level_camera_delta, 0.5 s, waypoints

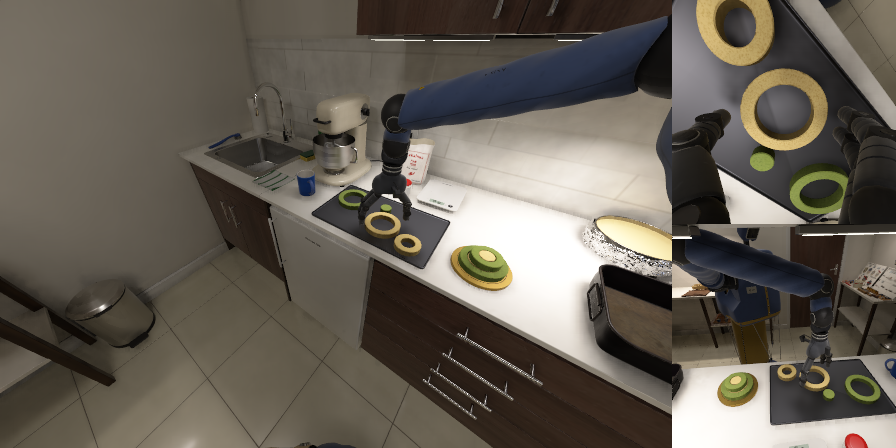R 172 502 644, 0 100 0, -100 0 -4, 142, tips 0 -83 177, 15 81 178, -15 81 178. Camera 556, 0 64 77, 100 0 0

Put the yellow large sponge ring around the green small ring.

R501525500500500500472t500514500i500484500m500484500
